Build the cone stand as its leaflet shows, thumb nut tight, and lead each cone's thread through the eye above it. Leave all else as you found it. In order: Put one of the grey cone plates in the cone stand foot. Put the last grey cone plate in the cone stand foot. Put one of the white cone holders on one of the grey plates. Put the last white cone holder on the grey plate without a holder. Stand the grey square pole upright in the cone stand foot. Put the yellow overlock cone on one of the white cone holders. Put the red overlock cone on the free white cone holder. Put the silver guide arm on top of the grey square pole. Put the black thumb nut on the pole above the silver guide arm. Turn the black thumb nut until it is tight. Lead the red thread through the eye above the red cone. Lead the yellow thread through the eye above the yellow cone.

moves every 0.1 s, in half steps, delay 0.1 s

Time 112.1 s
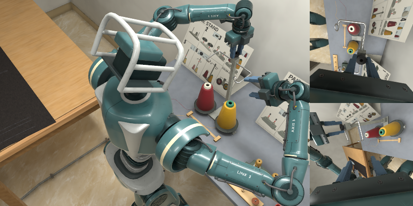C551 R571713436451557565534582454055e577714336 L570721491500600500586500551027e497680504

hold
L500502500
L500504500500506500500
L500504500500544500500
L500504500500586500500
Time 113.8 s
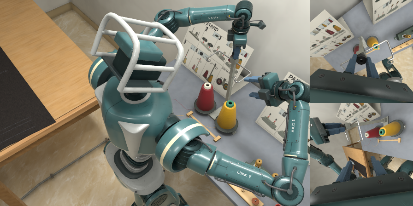C551 R571713436451557565534582454055e577714336 L570721491500600502478501402027e499684505

L501504497496612498500
L501504497497612499500
L499504498497612499500
L501502497497612499500
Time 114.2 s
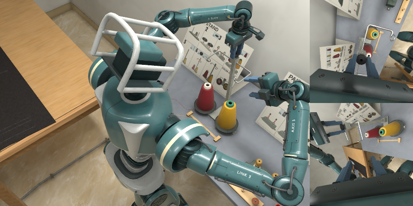C551 R571713436451557565534582454055e577714336 L570721491500600501414501449027e499686505

L500502500498614501500
L500502500500614500500
L500502500499612498500
L502502499499612498500
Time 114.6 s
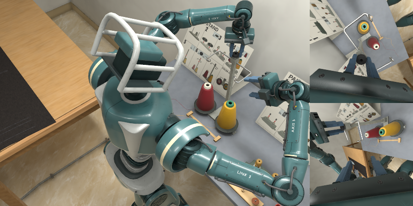C551 R571713436451557565534582454055e577714336 L570721491500600501404500528027e499687505

L502502499499612498500
L501502497499610498500
L501502497498612497500
L502502499496604498500
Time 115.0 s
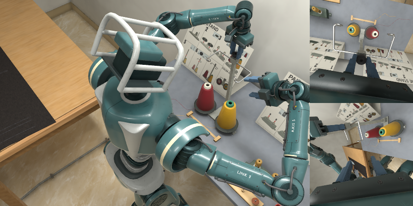C551 R571713436451557565534582454055e577714336 L569722491499600501454498589027e500687505

L502502499497566499500
L501502497497526499500
hold
hold
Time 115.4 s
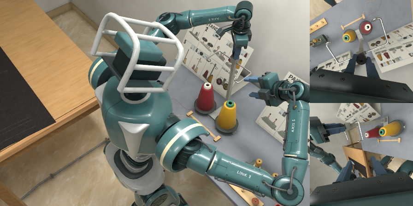C551 R571713436451557565534582454055e577714336 L570722491500600502502498600027e500688505

L502502499497500499516
hold
hold
L500500500497498499500
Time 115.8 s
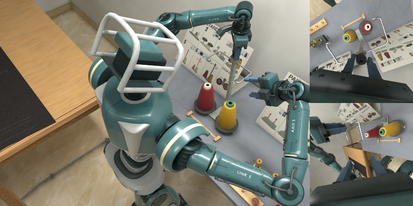C551 R571713436451557565534582454055e577715336 L570722491500600501503499600039e500688505

L498500501497492499500
L500500500498454501500
L500500500500414500500
L500498500501394502500
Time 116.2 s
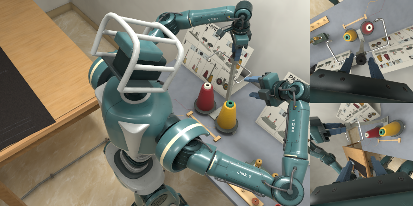C551 R571713436451557565534582454055e577714336 L570722491500600500489500599043e500688505

L500498500499390503500
L500500500498390501500
L500500500500388500500
L500500500501388502500
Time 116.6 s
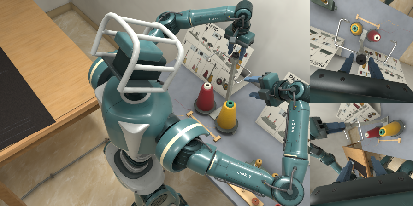C551 R571713436451557565534582454055e577714336 L570722491500600500429500570043e499688505

L500500500499390503500
L500500500498390501500
L500500500498390501500
L500500500500390500500
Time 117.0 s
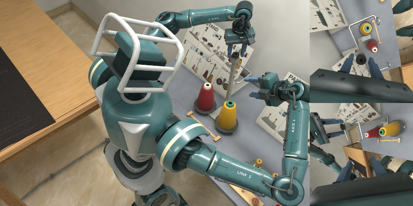C551 R571713436450557565534582454055e577714336 L570722491500600500401500487043e499687505

L500500500501388502500
L500500500499388503500
L500500500498390501500
L500500500500390500500e496488500
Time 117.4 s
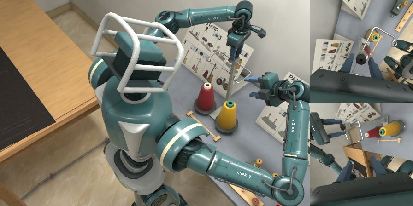C551 R571713436451557565534582454055e577714336 L570722491500600500441500419043e499686505

L500500500500390500500
L500498500498390501500
L500500500499390503500
L500500500499388503500
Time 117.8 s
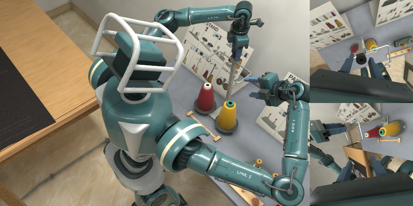C551 R571713436451557565534582454055e577715336 L570722491500600500517500401043e498684505

L500500500501388502500
L500500500500390500500
L500500500498390501500
L500500500498390501500
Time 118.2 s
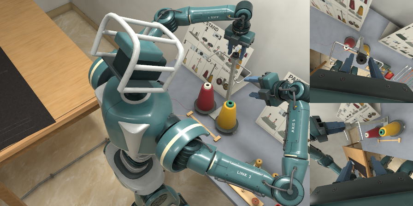C551 R571713436451557565534582454055e577715336 L570722491500600500583500445043e498683505

L500500500499390503500
L500500500499388503500
L500500500501388502500
L500500500500390500500
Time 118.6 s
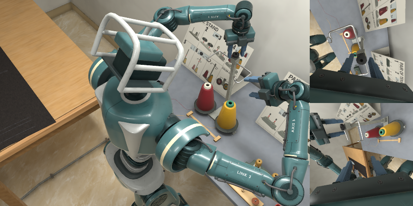C551 R571713436450557565534582454055e577715336 L570722491500600500599500512043e498681504

L500500500498398501500
L498498501498434501500
L500498500500474500500
L500500500
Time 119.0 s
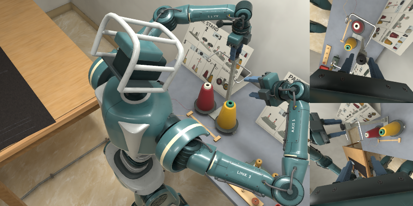C551 R571713436450557565534582454055e577715336 L570722491500600500562500578043e497680504

hold
L500500500500500500472
L500500500
hold
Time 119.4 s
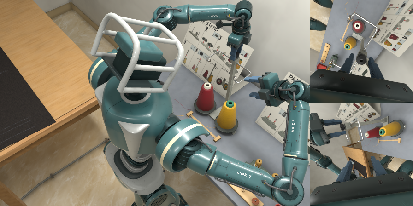C551 R571713436450557565534582454055e577715336 L570721491500600500560500580038e497680504

hold
hold
hold
L500500500500508500500
L500500500500546500500
